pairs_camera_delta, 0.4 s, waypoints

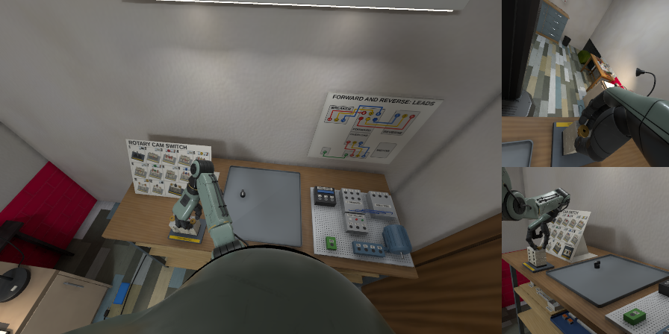R -249 231 885, 0 61 79, -68 58 -45, 25, tips 20 34 148, 30 78 150, 8 78 149, -13 49 79. Base. Camera 952, 0 -61 -79

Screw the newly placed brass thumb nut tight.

position x=+0 y=+0 z=+0 rotation rx=+0.0 ry=+0.5 rz=+0.3 grip=-7 thumb thumb_x=+0 thumb_y=+4 thumb_z=+1 index index_x=+0 index_y=-4 index_z=+0 middle middle_x=+0 middle_y=+1 middle_z=+1 ring ring_x=+0 ring_y=+0 ring_z=+1 | base forward=+0 left=+0 turn_left=+0.0
